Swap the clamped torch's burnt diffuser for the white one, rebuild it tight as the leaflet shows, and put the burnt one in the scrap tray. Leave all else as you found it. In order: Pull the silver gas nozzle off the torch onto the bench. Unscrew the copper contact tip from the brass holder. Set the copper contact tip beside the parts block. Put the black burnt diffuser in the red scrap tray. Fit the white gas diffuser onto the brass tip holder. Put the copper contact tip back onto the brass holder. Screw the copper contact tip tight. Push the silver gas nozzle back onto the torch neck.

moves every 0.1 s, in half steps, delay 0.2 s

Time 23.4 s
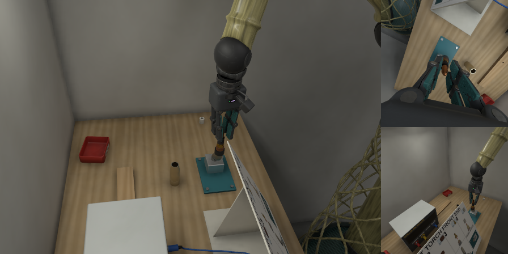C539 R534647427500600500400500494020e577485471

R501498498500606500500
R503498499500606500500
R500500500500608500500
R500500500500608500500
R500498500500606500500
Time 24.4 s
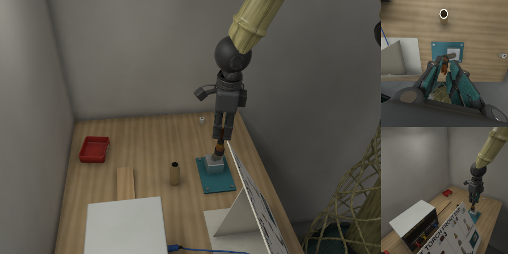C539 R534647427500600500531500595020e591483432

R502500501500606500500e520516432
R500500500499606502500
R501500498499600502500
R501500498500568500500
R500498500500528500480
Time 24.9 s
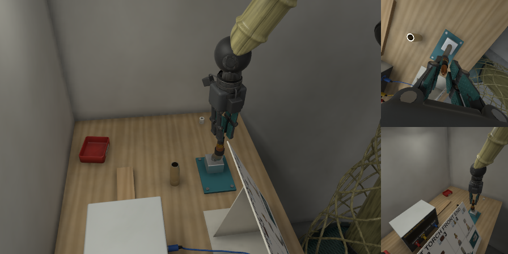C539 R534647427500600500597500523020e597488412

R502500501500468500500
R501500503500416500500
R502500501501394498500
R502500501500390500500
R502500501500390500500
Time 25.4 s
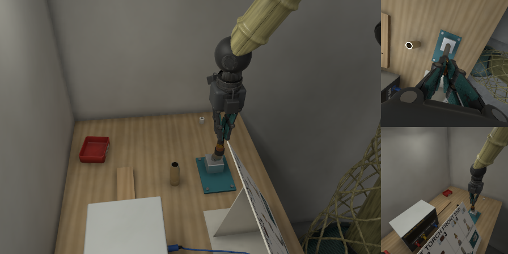C539 R534647427500600500591500540007e595485420

R502498501500392500500
R502498501500392500500
R502498501501392498500
R502498501501390498500
R502498501500392500500
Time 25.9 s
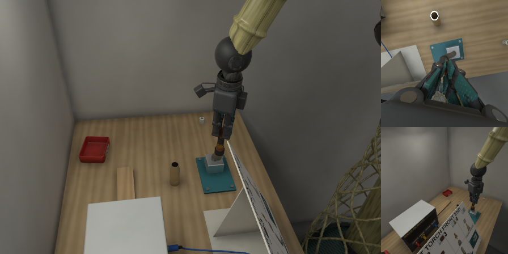C539 R534647427500600500503500600006e588482440

R502498501500392500500
R502498501500392500500
R502498501500392500500
R502498501500392500500
R502498501500392500500
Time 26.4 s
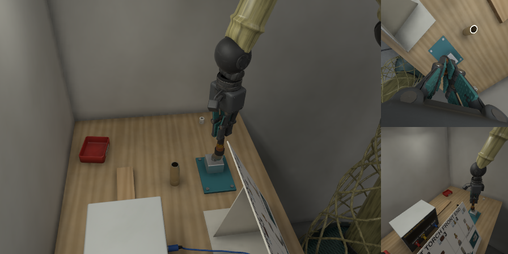C539 R534647427500600500421500562006e581482458

R502498501500394500500
R502498501500394500500
R502498501500392500500
R502498501500392500500
R502498501500400500500
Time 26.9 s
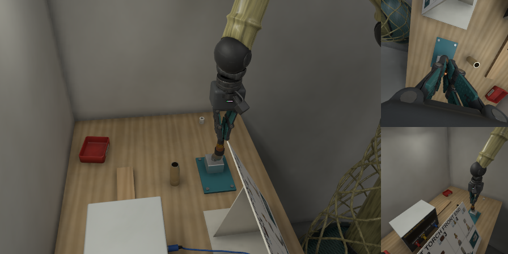C539 R534647427500600500406500465006e573488480

R502498501500430500500
R502498501500472500514
R503498499500534500500
R501500498500584500500
R501500498500606500500
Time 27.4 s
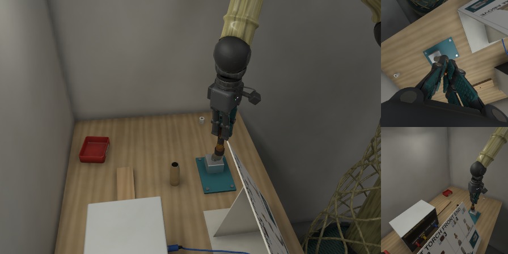C539 R534647427500600499442500419019e570492490

R501498498500608500500
R501498498500608500500
R500498500500608500500
R500500500500608500500
R501500498500608500500
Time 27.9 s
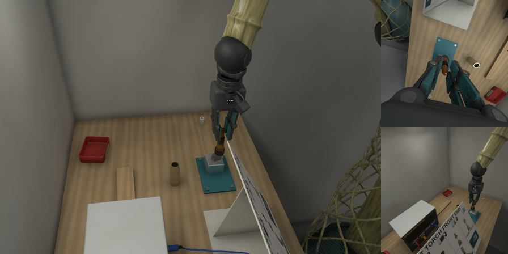C539 R534647427500600500400500504020e578484467

R503500499500606500500
R500498500498606499500
R500498500498608499500
R500500500500608500500
R502500501500606500500
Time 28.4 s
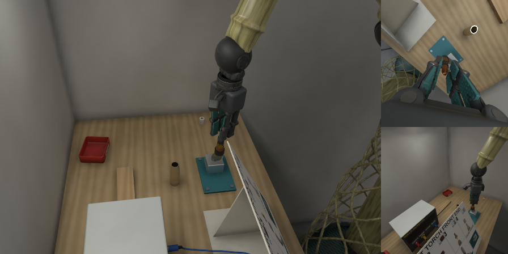C539 R534646427500600500452500588020e585481448

R501500498500606500500
R500500500500606500500
R500500500500608500500
R501498498498608499500
R503498499498606499500
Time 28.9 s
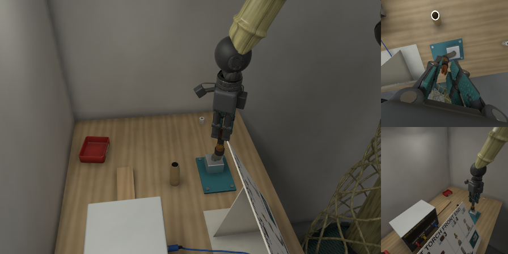C539 R534647427500600500550500587020e592483428

R502500501500606500500
R500500500500602500500
R501500498500570500500
R500500500500534500500
hold
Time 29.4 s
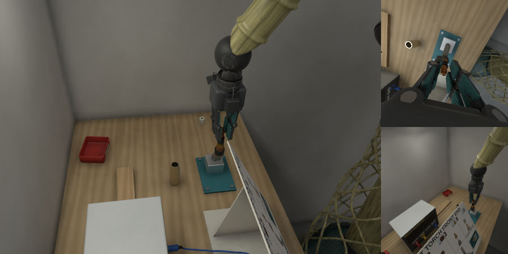C539 R534646427500600500600500507020e599488410

R499500502500502500500
hold
hold
hold
hold
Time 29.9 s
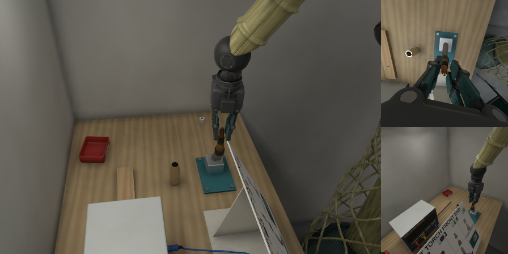C539 R534647427500600500600500498020e599489408

R502500501
R502502501
hold
R500500500
hold
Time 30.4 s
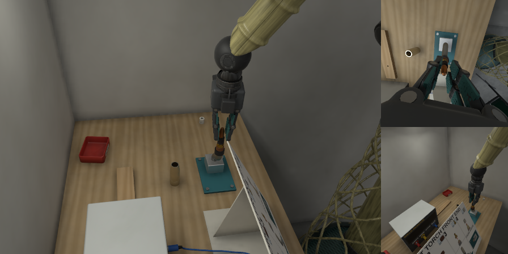C539 R534647427500600500600500498020e599489409

hold
R500498500500454500480
R500500500502408501500
R502500501500392500500
R502498501500394500500
R502498501500392500500
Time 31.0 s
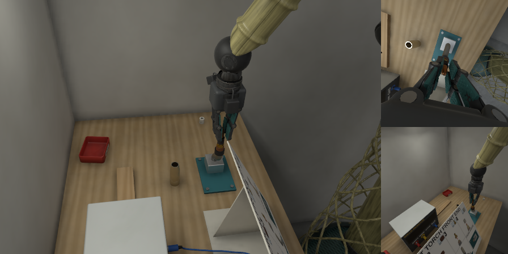C539 R534647427500600500591500541008e595485420

R502498501500392500500
R502498501500392500500
R502498501500392500500
R502498501501392498500
R502498501500394500500
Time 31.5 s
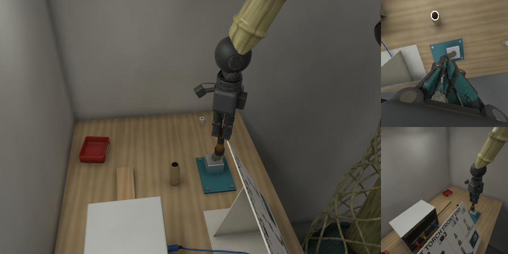C539 R534647427500600500512500599007e587482440

R502498501500394500500
R502498501500394500500
R502498501500392500500
R502498501502392501500
R502498501500394500500
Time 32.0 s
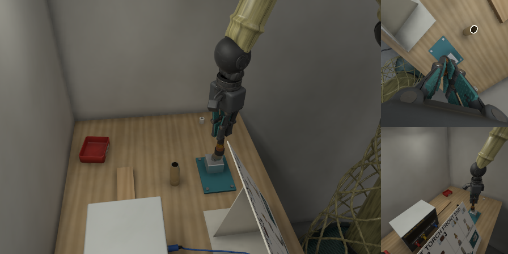C539 R534647427500600500421500562007e581482458

R502498501500394500500
R502498501500394500500
R502498501500392500500
R502498501500392500500
R502498501500400500500
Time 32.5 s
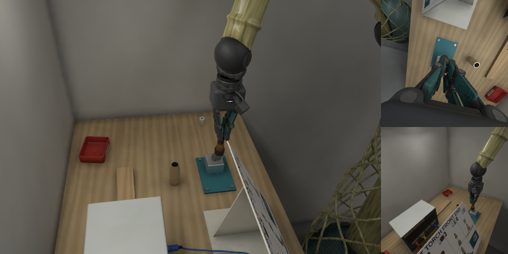C539 R534647427500600500406500465007e573488480

R502498501500432500500
R502498501500474500513
R502498501500532500500
R501498498500584500500
R502498496500606500500
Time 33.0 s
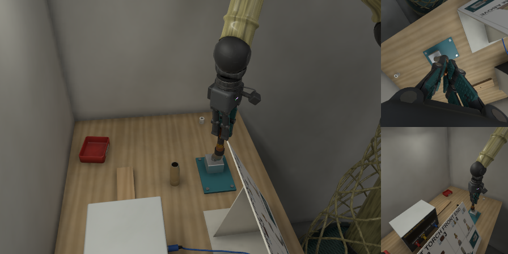C539 R534647427500600500441500419018e570492489

R502500496500608500500
R500500500500608500500
R499500502500608500500
R500500500500608500500
R503498499500606500500
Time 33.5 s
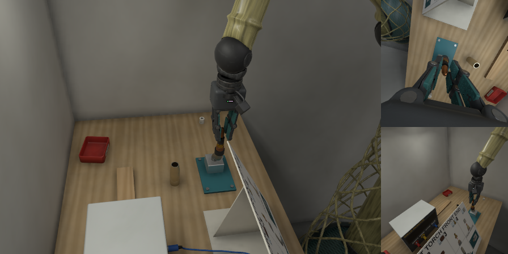C539 R534647427500600500400500504020e578484466

R503498499498606499500
R500500500498608499500
R499500502500608500500
R501498498500606500500
R503498499500606500500
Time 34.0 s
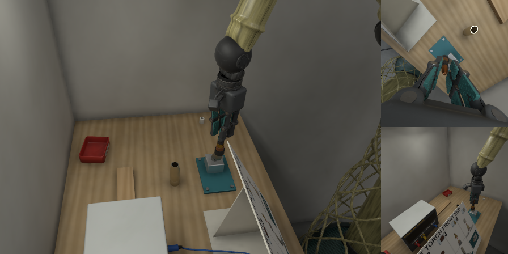C539 R534647427500600500452500588020e585481447

R502500501500608500500
R500500500500608500500
R500500500498608499500e522510437
R501500498498606499500
R502500501500606500500
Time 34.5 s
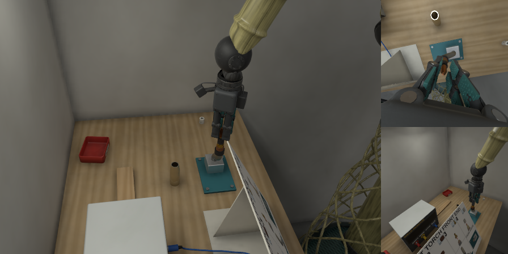C539 R534647427500600500550500587020e592483429

R500500500500606500500
R501500498500602500500
R501500498500570500500
R500498500500528500480
R501498503500468500500
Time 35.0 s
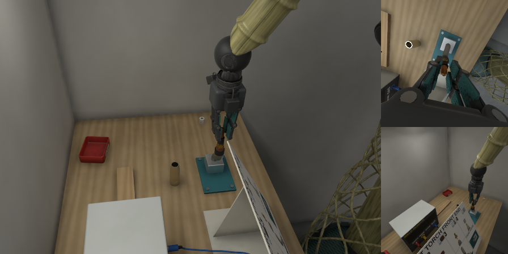C539 R534647427500600500600500504020e599489410

R501500503500420500500
R502500501500398500500
R502498501500394500500
R502498501500394500500
R502498501500394500500
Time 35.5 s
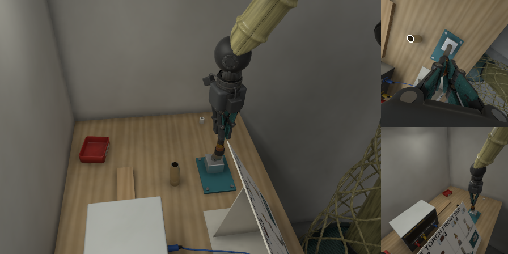C539 R534646427500600500583500556007e594484423

R502498501500394500500
R502498501500396500500
R502496501500396500500
R502496501500396500500
R502496501500394500500
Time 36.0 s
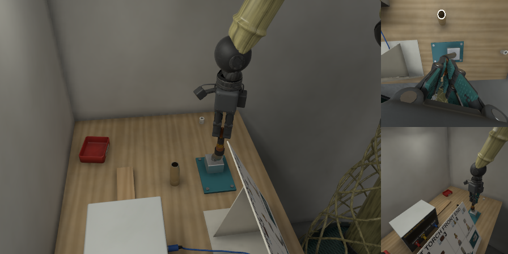C539 R534646427500600500498500600007e587481443

R502496501502396501500
R502496501502396501500
R502496501500396500500
R502494501500396500500
R502494501500396500500
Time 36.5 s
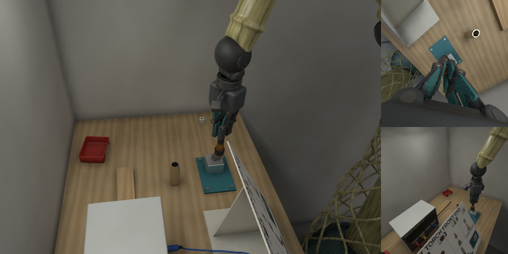C539 R534646427500600500410500544007e581482461

R502496501500396500500
R500500500500398500500
R500500500500398500500
R500498500500404500500
R500498500500440500500
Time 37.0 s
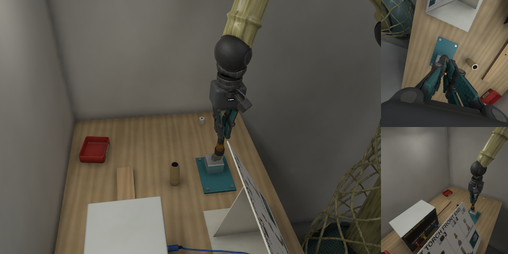C539 R534646427500600500409500458007e573488482

R501498498500480500500
hold
R501500498502500501500
R502500501
R502496501
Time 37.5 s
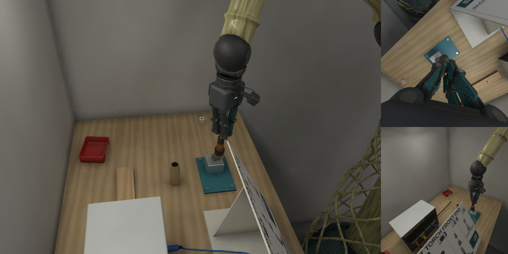C539 R534646427500600500431500428007e571491488

R500480500500502500500
R494464495500506500500
R470466480500514500500e501500507
R441478462500520500500
R422500450500524500500
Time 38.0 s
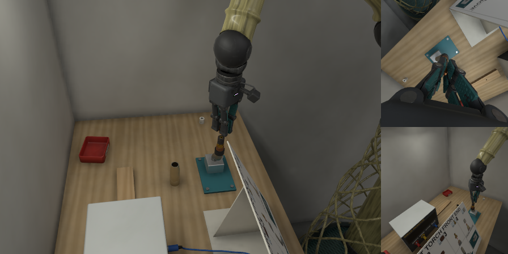C539 R532641426500600500428500430007e573490490

R418520446500526500500
R418528446499528502500
R420530446499526502500
R419534448499526502500
R417536447499526502500
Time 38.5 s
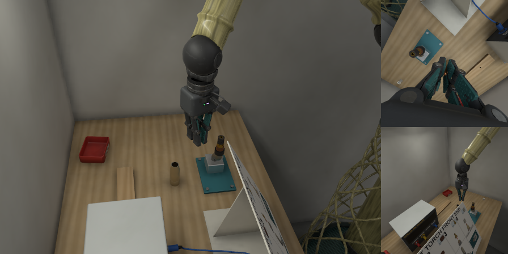C539 R511643413501600501414501449007e562499475

R416536449499526502500
R419534448498528504500
R421534449498528504500
R421534449499526502500
R424532451499524502500
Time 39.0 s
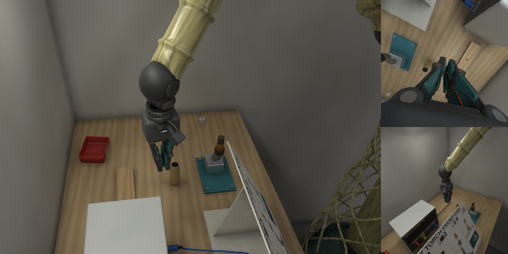C539 R487654397501600500403501475007e551514458

R430530457499522502500
R447522468499518502500
R466514478499512502500
R485504490
hold
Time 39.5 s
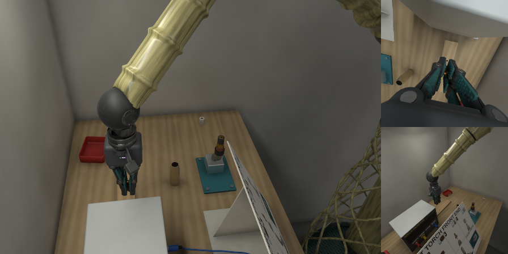C539 R471661387501600500400501492007e545529446

R501498498499500502500
hold
R502502501
R500518509
R498536517
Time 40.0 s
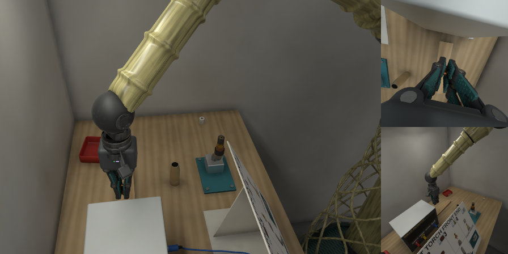C539 R470661386500600500400500493007e544529446

R497560523
R498578526e478546507
R499576520e480546503
R500560509e486538497
R502538501e491526495
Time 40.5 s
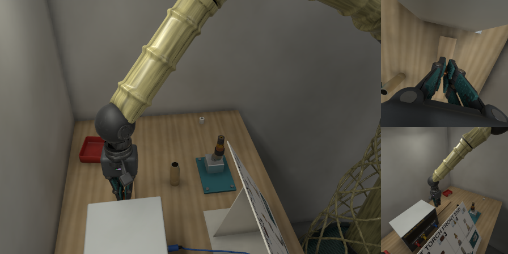C539 R469676391501600500400501493007e540539447

R503522499
R501516498
R500514500
R500508500
hold
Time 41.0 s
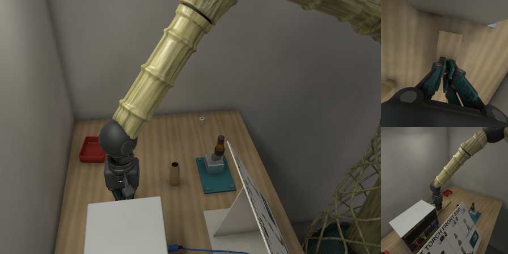C539 R469685392500600500400500493006e538544445

R503498499
hold
hold
hold
hold
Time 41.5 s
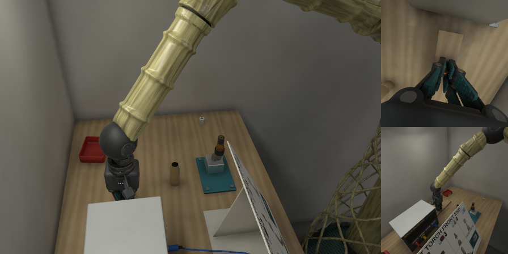C539 R469686392500600500400500493006e538545445

R501498498
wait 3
R501500498500500500519
hold
hold
R502498501
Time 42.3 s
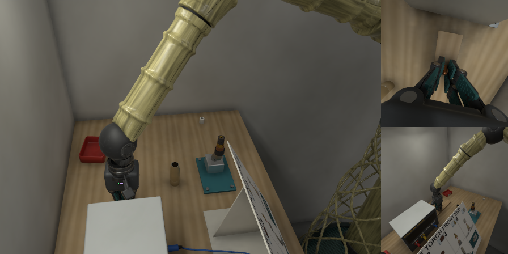C539 R469686391500600500400500493026e538545445

hold
hold
hold
R501478498500502500500
R502454501500506500500
R507426504500510500500
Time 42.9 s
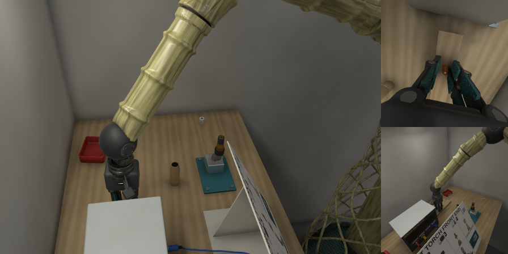C539 R469686392500600500400500493026e539544446

R519410508502514501503
R540408519502516501500
R560418532500516500500
R575434542501516498500
R585446545501518498500
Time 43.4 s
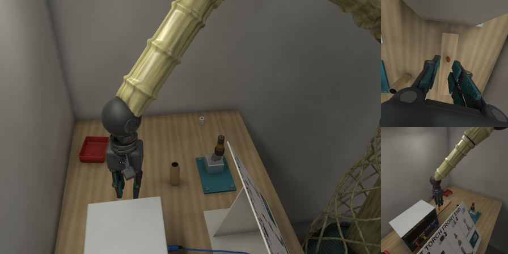C539 R475665395499600500400499505029e547522451

R588456547501518498500
R592462548501516498503
R594464549501516498500
R594464549501516498500
R594466549501516498500
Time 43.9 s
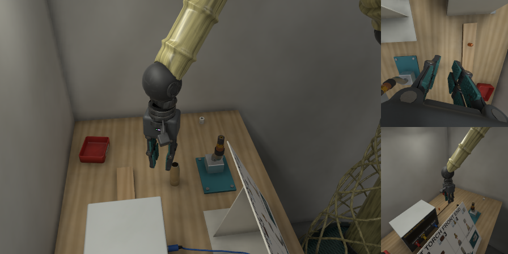C539 R501651409499600500402499522032e562500458

R594470549501518498500
R596474550501518498500
R592484548501516498500
R578514541502514496500
R557540530502514496500
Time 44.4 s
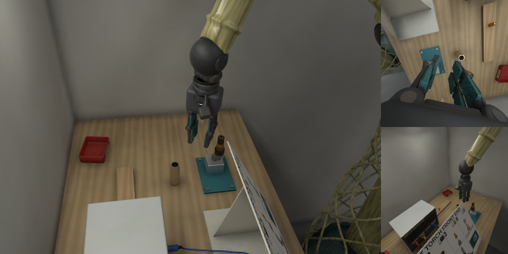C539 R524643422499600499407499536032e579484462

R529548513501510498500
R507540504
R502520501
hold
hold
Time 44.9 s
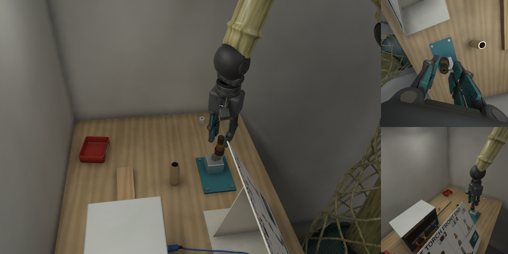C539 R533652427500600500410500544032e576486458

R501500498500500500478
hold
R500500500
hold
hold
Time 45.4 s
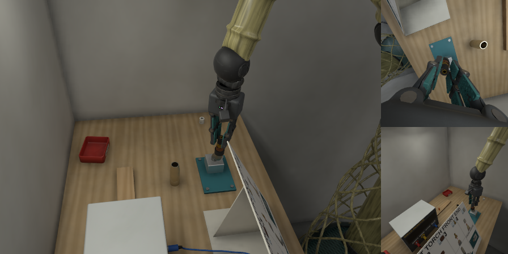C539 R534653427500600500410500544014e576486458

R500500500500500500495
hold
hold
hold
R501478498
R497456501500502500500
